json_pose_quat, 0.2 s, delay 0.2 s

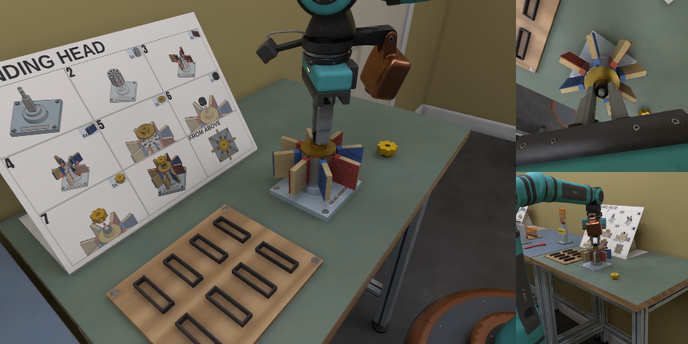R 403 344 121, 0 0 -100, 94 -35 0, 20. Camera -6 640 408, 74 -33 -59, -43 -90 -4
{"arm": {"position": [0.403, 0.344, 0.121], "rotation": [0.001, -0.822, -0.569, 0.001], "gripper": 0.020}}

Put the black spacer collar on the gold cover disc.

{"arm": {"position": [0.402, 0.344, 0.117], "rotation": [0.001, -0.822, -0.569, 0.000], "gripper": 0.000}}
